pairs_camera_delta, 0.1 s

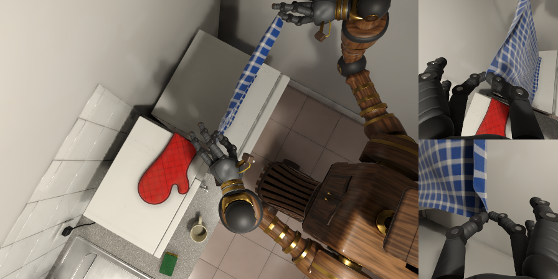R 231 -384 794, -86 -13 49, -47 -17 -86, 0, tips 0 -9 145, 23 78 145, 0 7 147, -23 77 145. L 28 -8 743, -21 -84 50, 79 16 59, 0, tips 0 4 144, 23 -77 145, 0 -6 148, -23 -78 145. Camera 1385, 0 -8 -100

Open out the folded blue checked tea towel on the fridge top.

R: position x=+29 y=+15 z=-17 rotation rx=-0.2 ry=-0.3 rz=+1.8 grip=+1 thumb thumb_x=+0 thumb_y=+32 thumb_z=-22 index index_x=+0 index_y=+0 index_z=+0 middle middle_x=+0 middle_y=-46 middle_z=-38 ring ring_x=+0 ring_y=+1 ring_z=+0 | L: position x=+38 y=+20 z=-18 rotation rx=+6.4 ry=+4.1 rz=+3.5 thumb thumb_x=+0 thumb_y=-29 thumb_z=-20 index index_x=+0 index_y=+0 index_z=+0 middle middle_x=+0 middle_y=+47 middle_z=-40 ring ring_x=+0 ring_y=+0 ring_z=+0
